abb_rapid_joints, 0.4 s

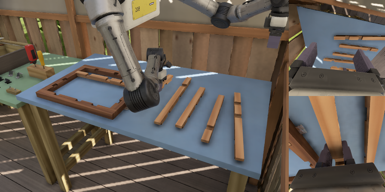R joints 30 14 -105 121 26 -98 25, 121 16 909, 0 0 -100, 100 -9 0, 27. L joints 54 24 -41 88 52 -115 41, 583 188 1147, 0 0 -100, 0 -100 0, 94. Torso joints 530. Camera 559 -871 1465, -42 74 -52, 88 47 -5
T_ROB_R: MoveAbsJ [30.3,14.1,-104.9,120.7,26.0,-97.9,25.3], vmax, fine, tool0;
T_ROB_R: g_MoveTo 27.5;
T_ROB_L: MoveAbsJ [53.7,23.7,-41.3,87.7,51.8,-115.2,40.5], vmax, fine, tool0;
T_ROB_L: g_MoveTo 94.0;
Set_torso [529.9];

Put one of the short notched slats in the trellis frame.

T_ROB_R: MoveAbsJ [30.6,13.8,-104.2,122.6,26.9,-100.1,25.8], vmax, fine, tool0;
T_ROB_R: g_MoveTo 0.0;
